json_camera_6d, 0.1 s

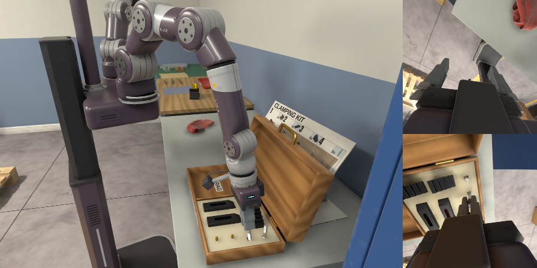R 122 232 673, 15 94 32, 17 29 -94, 8. L -294 -281 1432, 2 91 41, 59 32 -74, 94. Base. Camera 572, -1 -91 -40
{"right": {"position": [0.122, 0.232, 0.673], "rotation": [0.975, -0.192, 0.115, 0.169, 0.291, -0.942], "gripper": 0.008}, "left": {"position": [-0.294, -0.281, 1.432], "rotation": [0.807, -0.256, 0.533, 0.591, 0.324, -0.739], "gripper": 0.094}, "base": [0.000, 0.000, 0.000]}

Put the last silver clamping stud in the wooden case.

{"right": {"position": [0.119, 0.233, 0.676], "rotation": [0.977, -0.176, 0.121, 0.171, 0.301, -0.938], "gripper": 0.000}, "left": {"position": [-0.293, -0.281, 1.431], "rotation": [0.807, -0.255, 0.533, 0.591, 0.324, -0.739], "gripper": 0.094}, "base": [0.000, 0.000, 0.000]}
